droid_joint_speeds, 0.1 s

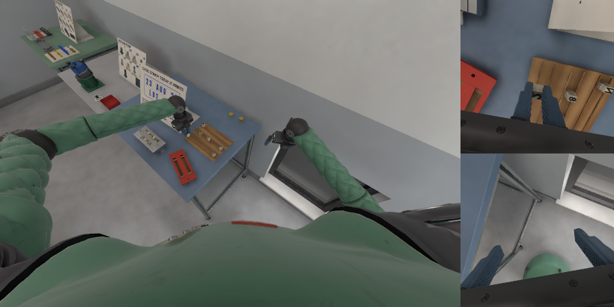R joints 0 39 -14 126 35 -92 44, 583 -311 107, 28 8 -96, -18 -97 -14, 110. L joints 62 43 -86 99 67 -79 -78, 742 191 81, 0 0 -100, 70 -71 0, 15. Torso joints 914. Base. Camera 131 -9 798, 52 -5 -85, -10 -99 0

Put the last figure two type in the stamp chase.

[-0.01, 0.00, -0.01, -0.02, -0.01, 0.02, -0.01, 0.00, 0.01, 0.32, 0.01, -0.10, 0.12, 0.14, -0.40, 0.91, 0.012, 0.000, 0.000, 0.00]
